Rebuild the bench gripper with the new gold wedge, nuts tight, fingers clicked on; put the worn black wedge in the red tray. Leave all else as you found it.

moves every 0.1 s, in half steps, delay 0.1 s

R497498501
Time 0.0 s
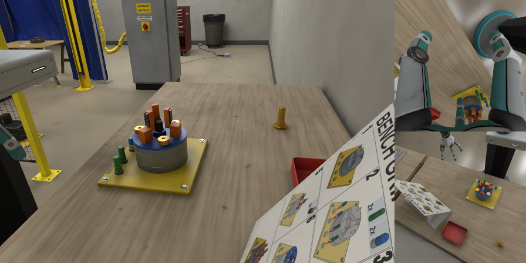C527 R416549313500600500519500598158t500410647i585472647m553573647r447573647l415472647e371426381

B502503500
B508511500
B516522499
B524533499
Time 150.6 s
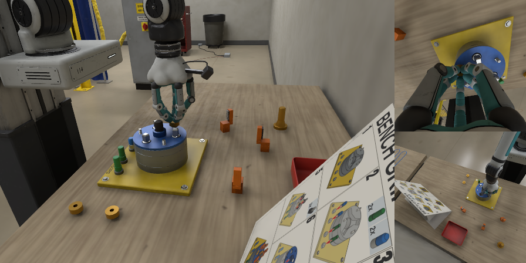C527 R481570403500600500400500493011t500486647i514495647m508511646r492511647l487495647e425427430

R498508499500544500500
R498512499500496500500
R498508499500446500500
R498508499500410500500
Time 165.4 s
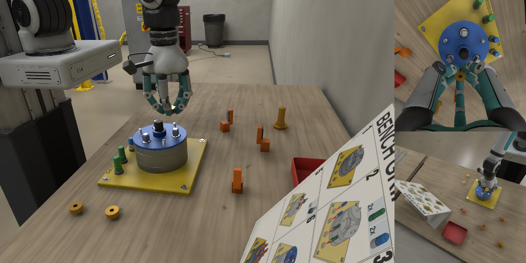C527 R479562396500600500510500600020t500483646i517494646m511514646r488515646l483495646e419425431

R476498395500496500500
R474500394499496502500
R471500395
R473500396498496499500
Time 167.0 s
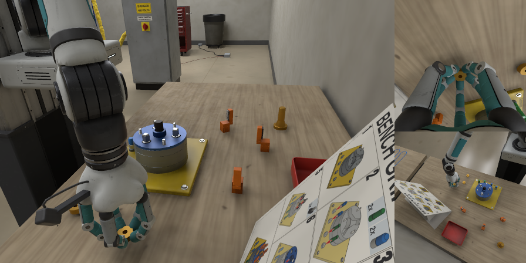C527 R464592329500600501500499600020t500483646i517495646m510515646r488515646l483494646e429453386

R499512502
hold
Ri482507489l519504489
hold
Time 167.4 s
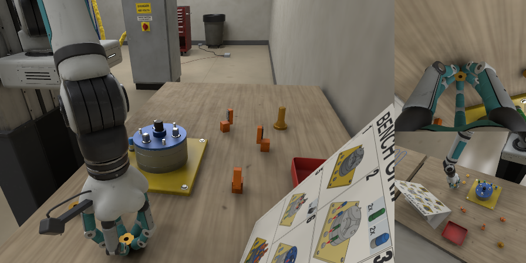C527 R464595329500600501500499600020t500483646i517495646m510515646r488515646l483495646e430455385

Rt500512493i485506491m489485490r513487490l516504491
Rt500505497i493503496m495494496r505494496l507502496
Rt500499500i500501500m500501500r500500501l500499500
Ri501500500r499500500
Rt500499500m500501500r500501500l499500500
Ri501500500r500501499l499500500
Rt500498500i502500500m501501500r499502500l498499500
Rt500493500i506498500m504505500r497505500l494498500
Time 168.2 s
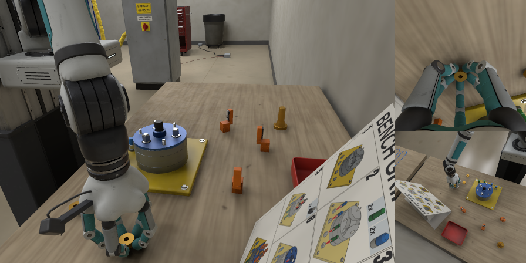C527 R464595329500600501500499600024t500481646i519494646m512517647r487517646l480494646e430455385

Rt500489500i510496500m507508499r495508500l491497500
Rt500490500m506508500r495507500l491497500
Rm504505500r497504500l495498500
hold
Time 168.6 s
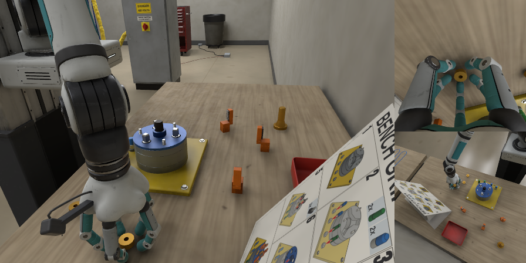C527 R464595329500600501500499600043t500470647i528491646m518524646r482524646l472491646e430455385

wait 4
R497498503
hold
R499496504
hold
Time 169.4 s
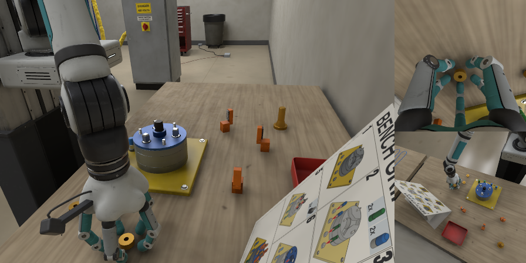C527 R464595329500600501500499600046t500469647i530490647m518525647r482525647l471491646e430455385

hold
R497466501l499500500
R497436501
R497450503
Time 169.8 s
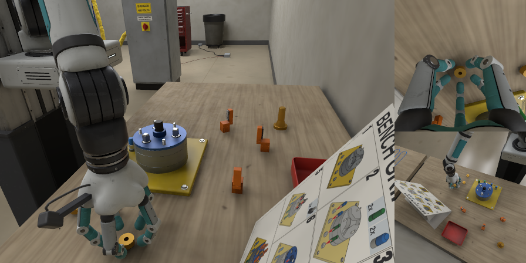C527 R464588329500600501500499600046t500469647i530490647m518525647r482525647l471491646e428450388

hold
hold
hold
hold
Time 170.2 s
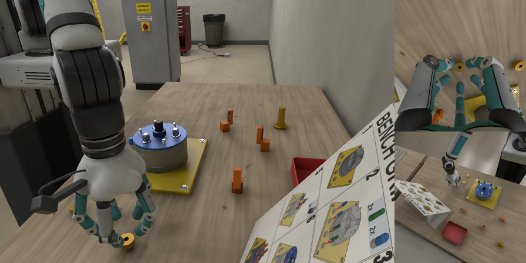C527 R464587329500600501500499600046t500469647i530490647m518525647r482525647l470491646e428449389

hold
Rt500497501i504499502m501502501r498503501l496498502
Rt500483505i517494504m510514505r490514505l481493505
Rt500463505i556482499m522530505r478530505l444482500
Rt500452501i565479491m527537501r473538501l435479491
Rt500458495i556482484m525535495r475535495l446482484
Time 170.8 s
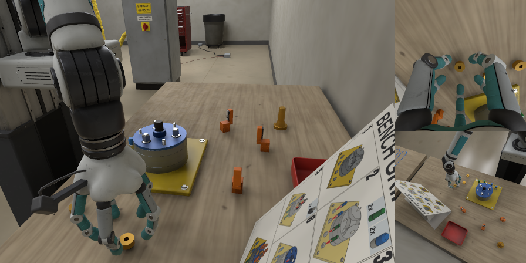C527 R464587329500600501500499600095t500443652i562480652m532544652r468544652l437479652e428450389

Rl471490485
Ri514496491r492511496l487496492
Ri510497492l489497492
Ri508497494l491497493
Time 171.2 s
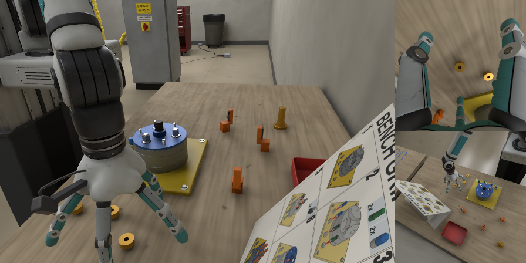C527 R464587329500600501500499600158t500410647i605466636m552572647r448572647l395466636e428450389

Ri506498495
R499484502498508499500t500507500i504499497m498497500r502497500
R500458504498524499500t500510500m496494500r504494500
R500440511500534500500t500512500m494492500r506492500l499500499
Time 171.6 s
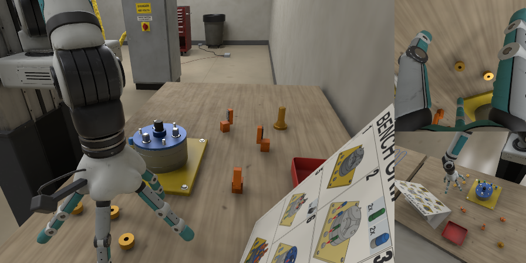C527 R464584329500600500506500600158t500414647i611464631m551571647r449571647l388463630e427447391

R500438517500536500500t500510500m494492500r506492500
R500442522500538500500t500507500m494492500r506492500
R502446529502538501500t500505500m494491500r506492500l499500499
R505452538502538501500t500504500m494491500r506491500
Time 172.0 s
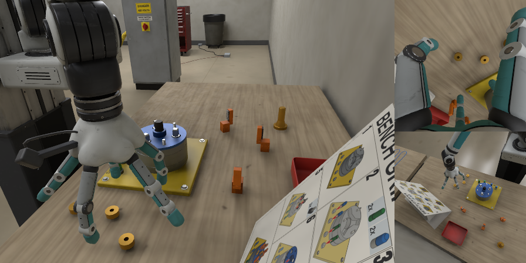C527 R464573332500600500530500595135t500425647i613464629m545562647r455562647l388464630e424441396

R506460547500538500500t500505500m494491500r506491500
R505468553500538500500t500506500m493491500r506491500
R504476557502538501500t500507500m493491500r507491500
R506484558502536501500t500508500m493491500r507491500
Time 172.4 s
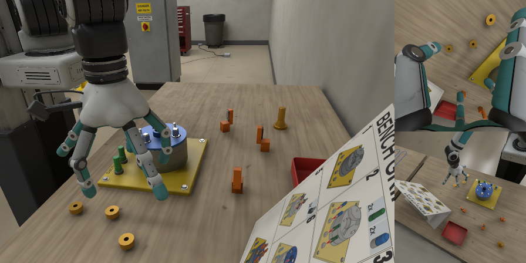C527 R466564342500600500557500582114t500431647i613464629m537551647r462551647l389464631e422434405

R507490560500536500500t500508500m493491500r507491500
R507494560500538500500t500508500m493490500r507491500
R507496560500538500500t500508500m493490500r507491500
R507498560500538500500t500509500m493490500r507490500
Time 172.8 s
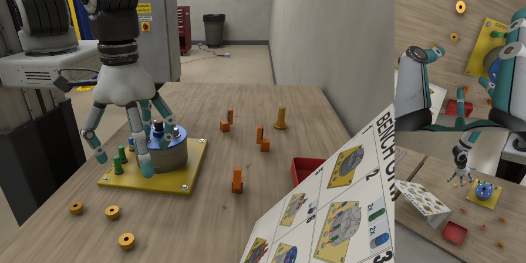C527 R468561357500600499581501559087t500442647i613464629m528539647r471540647l389464631e420429415

R504498562503538499500t500510500m493490500r507490500
R505498560503538499500t500510500m493490500r507490500
R507500560500538500500t500511500m497495500r504495500
R506500562500538500500t500511500m497496500r504495500
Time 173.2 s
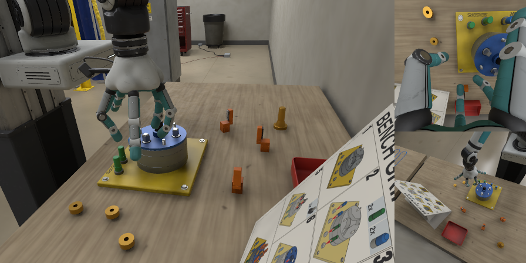C527 R469561368500600500593500536063t500453647i613464629m521529647r479530647l389464631e418427420

R507498560503538499500t500511500
R507498560503536499500t500505500r501499500
R507498560500536500500t500509497i499500501m494492497r506492497l499500499
R506504558500538500500t500502500i500499500m499499500r500499500l498499498
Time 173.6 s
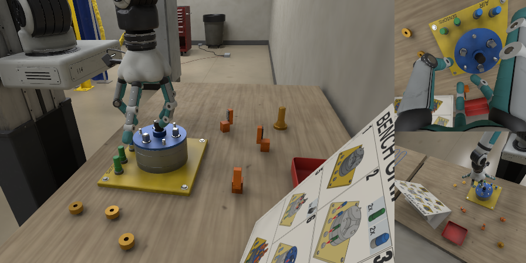C527 R471561384500600500600500504048t500465647i613464629m518525647r482525647l389464631e416424428

R504514553502538501500t500502500r500499500
R503532537503528499500t500508498i499500501m497496498r503495498l500500499
R501550515501512498500t500502500i501500499m501502500r499502500l499500499
R499552502i501500499l498499498
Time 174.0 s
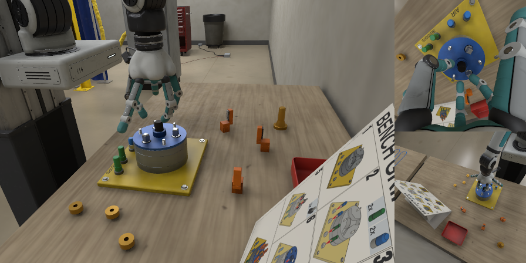C527 R472567394500600500598500480036t500473645i612463630m515521646r485521646l390464631e420426428

R498540499
R498524499500500500500l497499497
hold
hold
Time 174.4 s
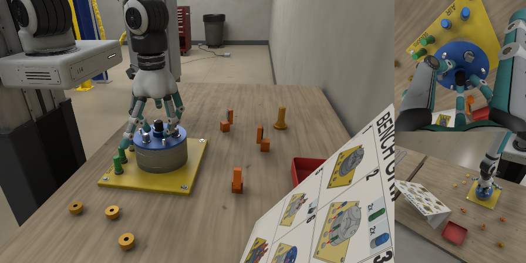C527 R473575394500600500598500480043t500471646i611464631m517524646r483524646l387463629e425428425

R498498499
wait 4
R498500499
hold
hold
R498498499
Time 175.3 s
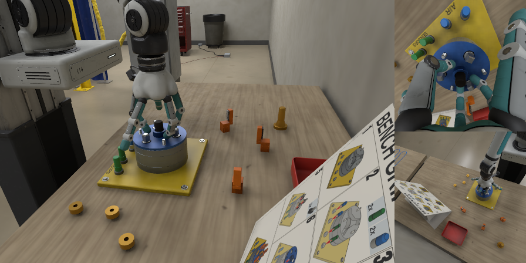C527 R473575394500600500598500480043t500471646i611464631m517524646r483524646l387463629e425428425

Rt500501500m500499500r501499500
Rt500504500m498496500r502496500
hold
Rt500504500m497496500r503496500
Rt500504500m497496500r503496500
Rt500504500
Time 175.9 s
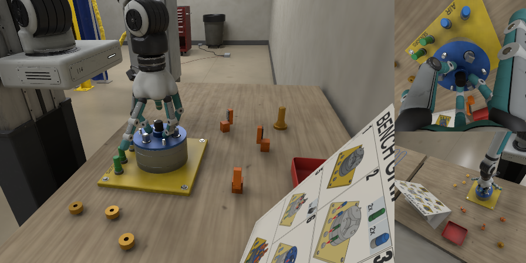C527 R473575394500600500598500480033t500476646i611464631m514520646r485520646l387463629e425428425

Rt500504500m497496500r503496500
Rt500499500m499500500r501500500
Rt500509496i500500499m495493496r505493496l503501502
Rt500518490i497501502m490486491r510487491l506502505
Rt500525485i495502505m487481487r513482487l506502505
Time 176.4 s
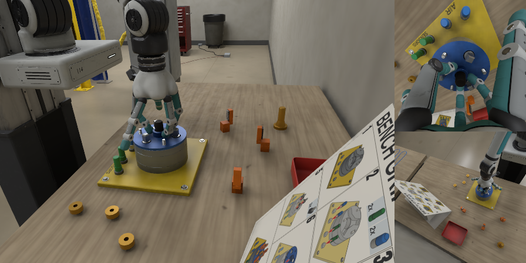C527 R473575394500600500598500480028t500478646i609465633m513518646r487518646l390464631e425428425

Rt500523485i495502504m487482487l506502505
Rt500523486i496502503r513482488l506502505
R498496499i496501503l506502505
Ri494502504l506502504
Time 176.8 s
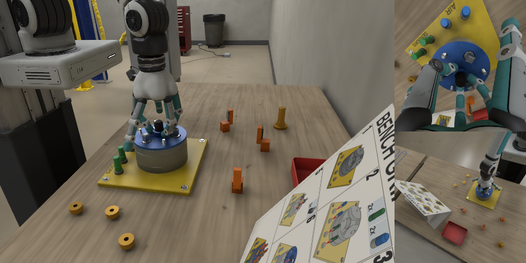C527 R473575394500600500598500480026t500479645i603467638m512517646r488517646l397466637e425428425

R498492499i494502504l506502504
R498488499i496501502l507502504
R498482499i496501502l507502504
R498476499i496501502l507502504
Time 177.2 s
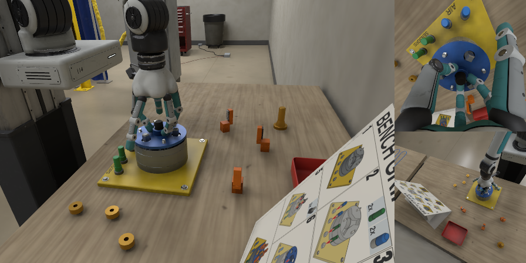C527 R473573393500600500598500480026t500479645i597469642m512517646r488517646l404469642e423427426

R497470501i495501502l506502503
R497468501
R498478499i496501502m487481487l503501501
hold
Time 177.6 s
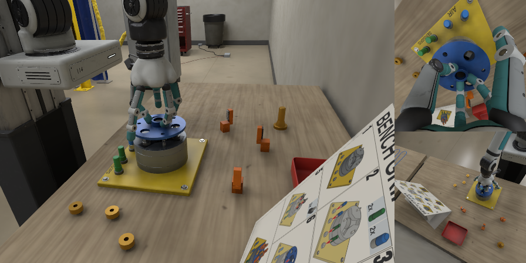C527 R473567394500600500598500480026t500479645i592470644m512517646r488517646l410471645e420425428

R498498499
hold
R497494501
R499472504500502500500
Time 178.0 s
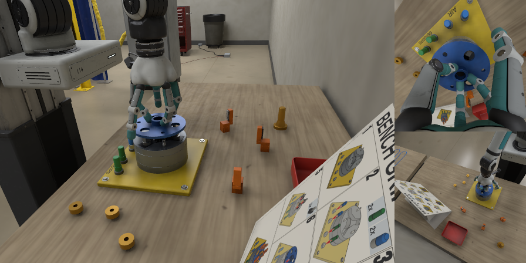C527 R473567394500600500598500480026t500479645i590470645m512517646r488517646l411471645e419425429

R499452513500506500500
R508458548500516500500
R517478586500528500500
R520492604500532500500
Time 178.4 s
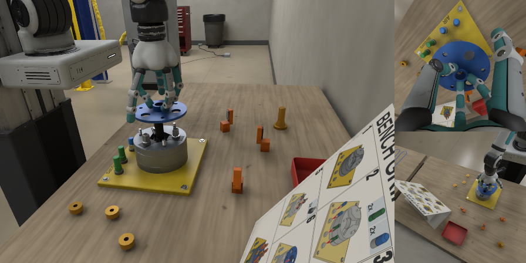C527 R475559404500600499595500468026t500479645i590470645m512517646r488517646l411471645e413422436

R522498607501532498500
R520502606503532499500
R519506603503532499500
R518522599500532500500
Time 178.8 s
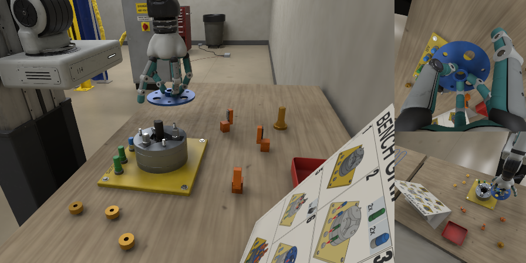C527 R480560428500600499584500445026t500479645i590470645m512517646r488517646l411471645e412422442

R518542593502534501500
R517566575503534499500
R512586554503532499500
R504594534503530499500
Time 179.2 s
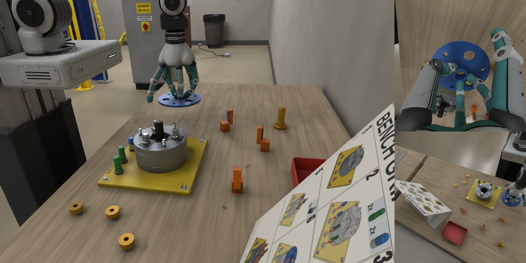C527 R483572444499600499569499428026t500479645i590470645m512517646r488517646l411471645e422425444

R503590516501528498500
R500572506501520498500
R497550501501510498500
R496532499
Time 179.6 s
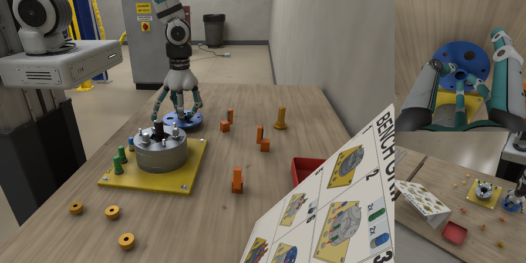C527 R484591448499600499555499417026t500479645i590470645m512517646r488517646l411471645e443435447

R497522497
R497510497
hold
R498498499
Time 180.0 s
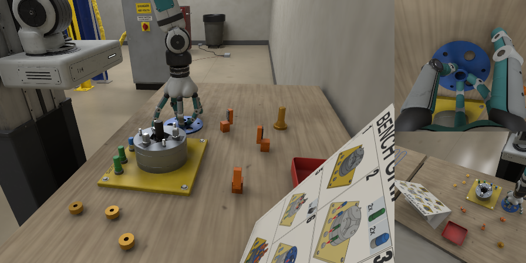C527 R484594447500600499555499417026t500479645i590470645m512517646r487517646l411471645e446437447

hold
R498500499t500517491i499501500m491485491r510486492
Rt500506497i499500500m497495497r503495497
Rt500499500i501500500m500501500r500501500
Ri501499500
Rm501500500r500501500
Rt500499500m501500500
Rt500497500i501500499m502502500r498502500l498499499
Rt500492500i508498495m505506500r495506500l491497495
Rt500489500i513496492m508511500r493509500l487496492
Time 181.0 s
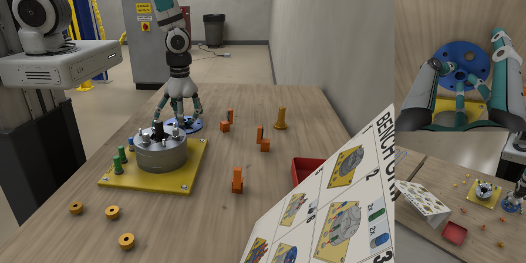C527 R484594447500600499555499417033t500475646i590470645m514520646r485520646l410471645e446437447

Ri516495490m509511500l487496492
Ri514496490m507510499r497505500l486496490
Ri510497492m504505500l489497493
Ri507498494m500501500r501500500l491497493
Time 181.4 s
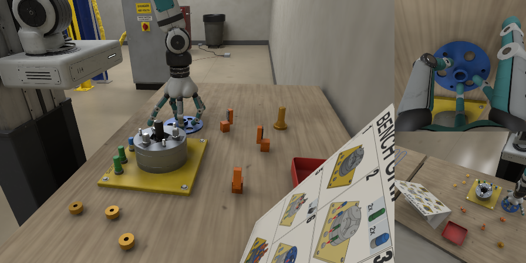C527 R484594448500600499555499417055t500465646i606465635m522530646r480527646l397466636e446437447

Rt500506498i502499498m496494499r503496498l497499498
Rt500513496i495502504m491488497r507490496l502501502
Rt500519492i494502505m488484494r511485493l505501504
Rt500494503i503499498m501501502r497504502l497499497
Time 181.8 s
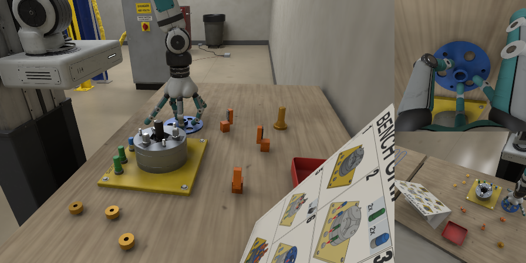C527 R484594447500600499555499417046t500471644i610464631m520527645r482524645l390464632e446437447

hold
Rt500485505m507509504r492511504
Rt500495501m503504501r496505501
Rt500497500r499501500
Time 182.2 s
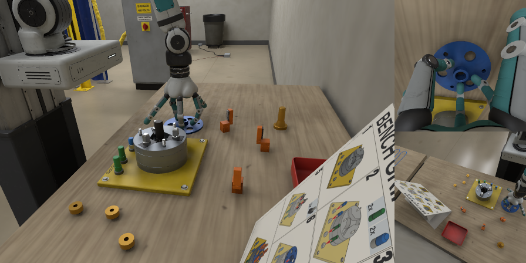C527 R484594447500600499555499417053t500465647i612463630m520528647r480528647l388464629e446437447

hold
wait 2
R498488499
R498476499t500500501
R497464497500492500500t500501500
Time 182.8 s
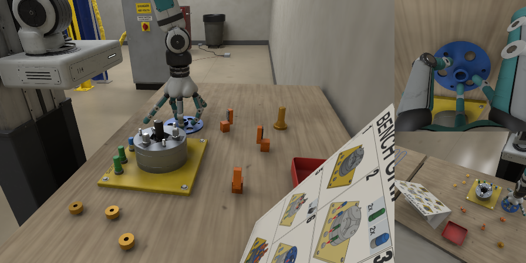C527 R484593448500600499555499417055t500464646i613463629m521528646r479528646l387463629e444435447

R497450497500480500500
R497426492500456500500
R492410482502432501500
R487408465502422501500
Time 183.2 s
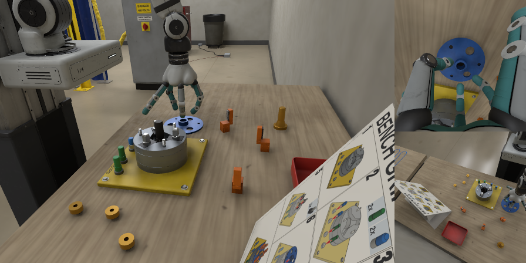C527 R484582447500600499569499428054t500465646i613463629m521528646r479528646l387463629e434430446

R482416451500422500500
R476438433499424502500
R472460421499426502500
R471480414499428502500
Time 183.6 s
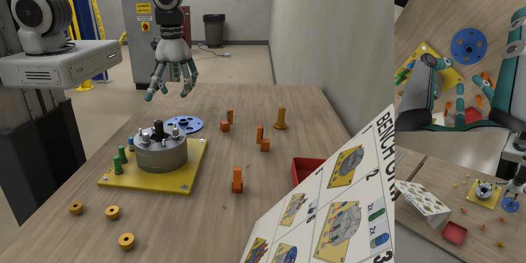C527 R479563434500600500599500487054t500465646i613463629m521528646r479528646l387463629e413422442

R469494413499430502500
R469500411500430500500
R469500411498430499500
R472504421497434501500
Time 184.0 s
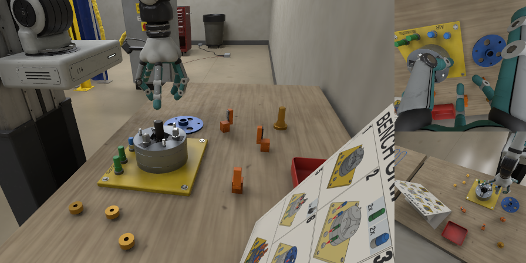C527 R473561415500600501591499541054t500465646i613463629m521528646r479528646l387463629e410422438

R481518444497448501500
R487524465498466499500
R494518483498484499500
R497508492
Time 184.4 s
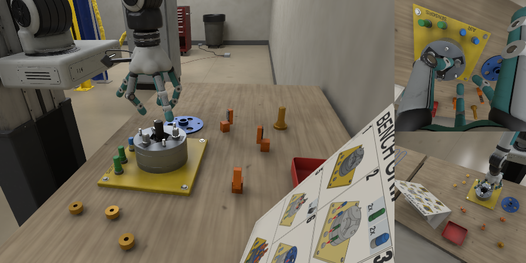C527 R469565404500600501572499569054t500465646i613463629m521528646r479528646l387463629e413423435

R498502495
R497500497
hold
hold
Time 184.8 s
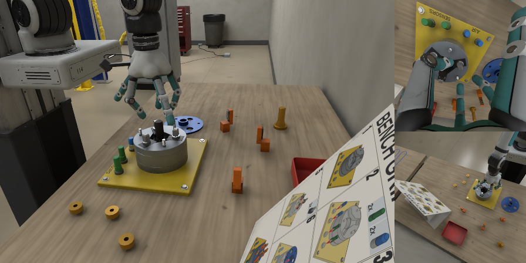C527 R469566404500600500572500570054t500465646i613463629m521528646r479528646l387463629e414423434

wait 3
Rt500502500m498498500r501498500
Rt500506500m496495500r503495500
Rt500509500m495493500r505493500
Rt500511500m494491500r507491500
Rt500502499m499498499r501499499
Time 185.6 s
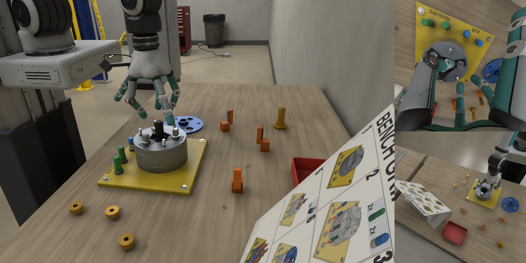C527 R469566404500600500572500570044t500470646i613463629m518525647r482525647l387463629e414423434

Rt500512494i497501503m493491495r507491495l503501503
Rt500502500i501500500m499499500r501499500l501500500
Rm499499502r501499502l500500499
Rt500498503i501500499m500500502r500500502l499499499
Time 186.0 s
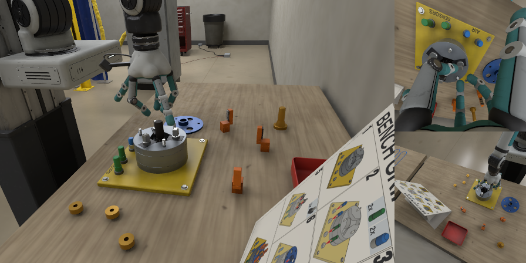C527 R469566404500600500572500570027t500480644i612463630m513518645r487518645l389464631e414423434

Rt500501499m499498499r501499499
Rt500516492i498500501m491488493r509488493l502501502
Rt500501501i501499498m499499501r501499501l500501500
Rt500505498i501500499m497496498r503496498l501501501
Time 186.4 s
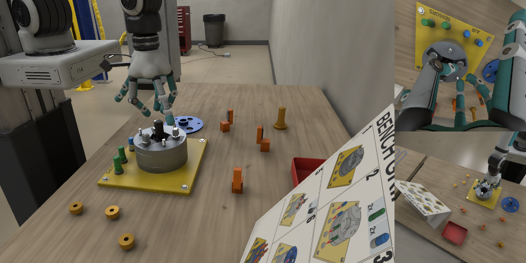C527 R469566404500600500572500570021t500482644i610464631m511515645r489516644l388463630e414423434

Rt500492504i504499496m504505503r496505503l498499498
Ri504499496m502503502r498503502
Rt500495503
hold
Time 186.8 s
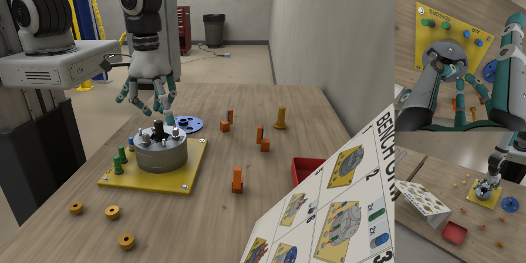C527 R469566404500600500572500570022t500481645i608465633m511515645r489516645l388463629e414423434

hold
hold
R498518499500498500500
R499536502
R500538500
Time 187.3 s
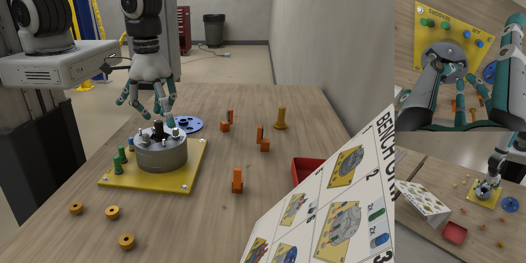C527 R469569404500600500571500570025t500479647i608465633m512517647r488517647l387463629e415423433

R498528499
R498518499
R498510499
R498504499
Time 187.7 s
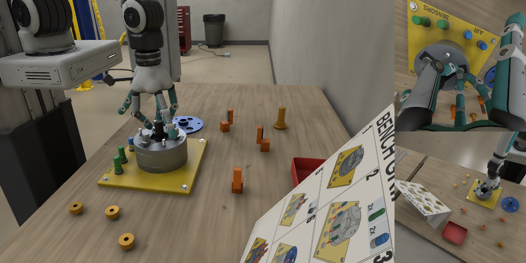C527 R469575404500600500571500570025t500479647i608465633m512517647r488517647l387463629e421426430

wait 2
Rt500502500m499498500r501498500
Rt500505500m497496500r503496500
Rt500505500m497496500r503496500
Rt500505500m497495500r503495500
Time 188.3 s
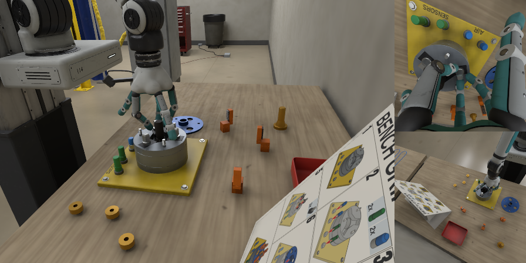C527 R469575404500600500571500570019t500483647i608465633m511514647r489515647l387463629e422426430

Rt500505500m497495500r503495500
Rt500505500m496495500r503495500
Rt500500499m496495499r504495499
Rt500505497m497496497r503496497l501500501
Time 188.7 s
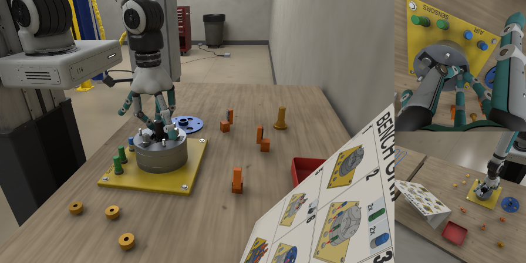C527 R469575404500600500571500570011t500487648i608465633m508510648r492511648l387463629e422426430

Rt500511493i502499498m494492493r506492493l505502504
Rt500518489i499501501m491489490r509489490l506502505
Rt500518489i496501503m491489491r510488491l506502505
Ri495502504r509488491l506502505
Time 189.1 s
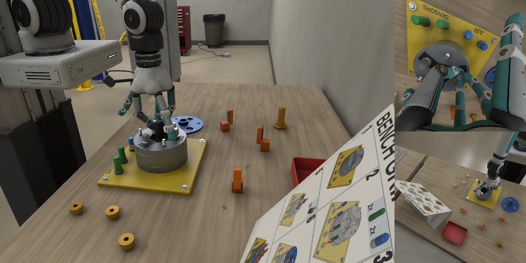C527 R469575404500600500571500570007t500488646i606466635m507508646r492510646l392465633e422426430

Rt500516490i496501503l506502505
R498496499i498501501r509487490l506502504
R498492499l506502504
R498486499m491490492l506502504
